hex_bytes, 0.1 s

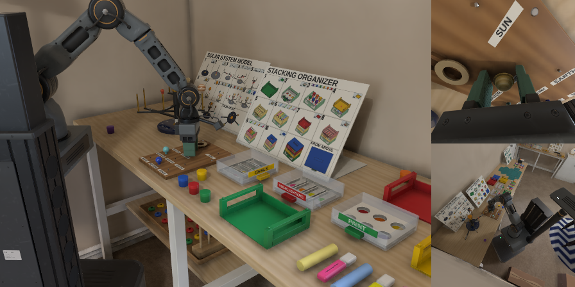R -95 495 1200, 0 100 0, -10 0 -100, 41. Base. Camera 1285, -1 37 93, 100 2 0

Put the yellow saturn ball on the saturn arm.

8008008008008008009BA800800800
